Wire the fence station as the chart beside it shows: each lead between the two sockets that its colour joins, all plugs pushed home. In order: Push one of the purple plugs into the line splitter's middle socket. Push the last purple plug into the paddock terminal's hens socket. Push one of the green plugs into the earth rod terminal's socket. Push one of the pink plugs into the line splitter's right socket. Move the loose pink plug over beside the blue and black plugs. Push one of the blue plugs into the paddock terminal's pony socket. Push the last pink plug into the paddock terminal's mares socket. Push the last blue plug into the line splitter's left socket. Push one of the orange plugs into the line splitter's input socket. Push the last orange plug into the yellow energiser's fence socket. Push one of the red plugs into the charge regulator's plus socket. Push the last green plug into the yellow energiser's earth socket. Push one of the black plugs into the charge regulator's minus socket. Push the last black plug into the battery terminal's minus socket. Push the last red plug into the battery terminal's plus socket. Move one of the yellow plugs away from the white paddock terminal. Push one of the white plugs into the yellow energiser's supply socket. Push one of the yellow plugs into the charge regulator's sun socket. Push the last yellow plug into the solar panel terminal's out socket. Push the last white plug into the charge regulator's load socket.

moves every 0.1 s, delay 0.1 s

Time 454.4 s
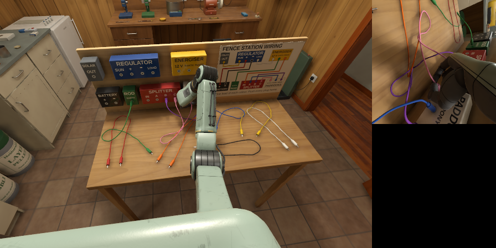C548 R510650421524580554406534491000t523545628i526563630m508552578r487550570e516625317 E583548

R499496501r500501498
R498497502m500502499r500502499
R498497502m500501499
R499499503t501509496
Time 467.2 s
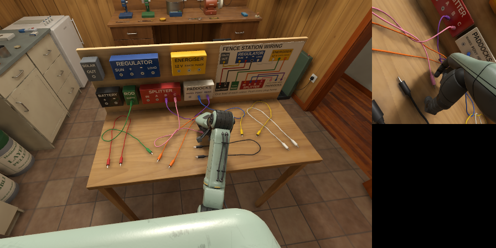C548 R525669382517598510458498591043t519513645i520598646m508553590r486548580e519656283 E583548

Rt500497501
R500499500t500499500
Rt500501500
hold
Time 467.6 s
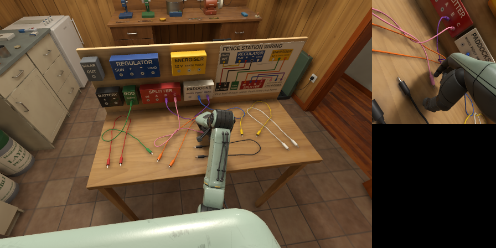C548 R525668382517598509458498591046t520511647i520600648m508553590r486548580e519656283 E583548

hold
R499499501500501500500t500502497i500498495
R499498501500502499500t500505491i500494490
R499497501501505498500t501508485i502492485
R499496502501508497500t502510485i502491488
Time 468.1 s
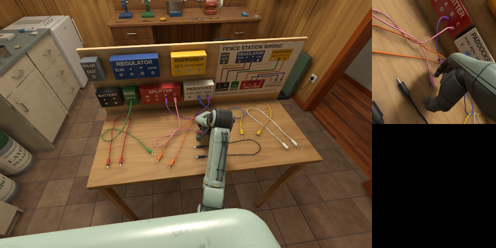C548 R525667382517598509459499591040t520515644i520596643m508553590r486548580e519656283 E583548

R498496503500510496500t502510490i502491493
R497495504500511495500t501510496i501491498
R497496504501512494500t500508499i501494500
R497497504501513494500i501495500
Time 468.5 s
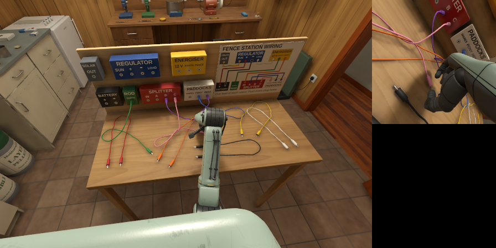C548 R524666383524597507473500596021t522528629i523584631m508553590r486548580e515655284 E583548

R496499504501513494500t500501500i500495500
R496500504501513494500
R497501504501514494500t500501500i500498500
R498501504501514494500t500503500
